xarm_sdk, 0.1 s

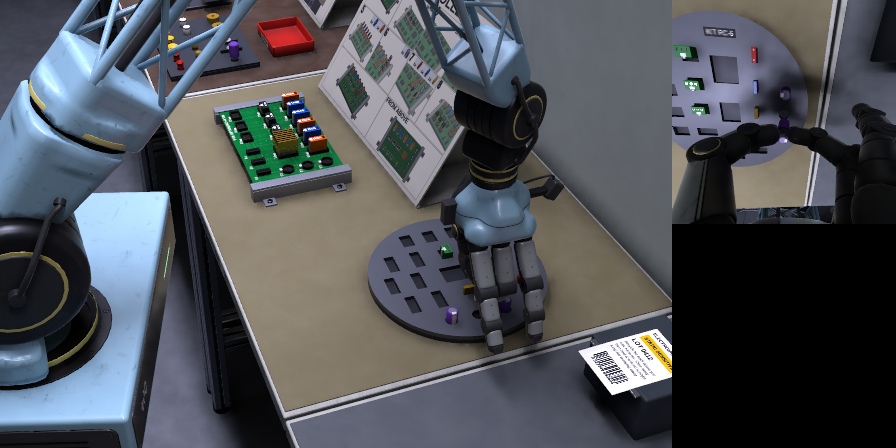R 572 257 67, 1 -3 -100, 27 -96 3, 8, tips 0 -17 158, 30 97 175, 0 14 160, -30 108 170. Camera 346 -684 919, 2 79 -62, 100 -3 0
arm.set_servo_cartesian([571.5, 256.7, 67.1, 178.1, -0.1, 15.4])
arm.set_gripper_position(46)
arm.move_thumb(0.0, -17.3, 158.4)
arm.move_index(30.3, 96.7, 175.3)
arm.move_middle(0.0, 14.1, 160.0)
arm.move_ring(-30.3, 108.0, 170.3)

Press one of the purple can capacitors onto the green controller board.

arm.set_servo_cartesian([572.2, 256.8, 67.3, 178.1, -0.1, 15.4])
arm.set_gripper_position(0)
arm.move_thumb(0.0, -12.3, 155.4)
arm.move_index(30.3, 94.1, 176.3)
arm.move_middle(0.0, 6.1, 156.0)
arm.move_ring(-30.3, 108.2, 170.4)
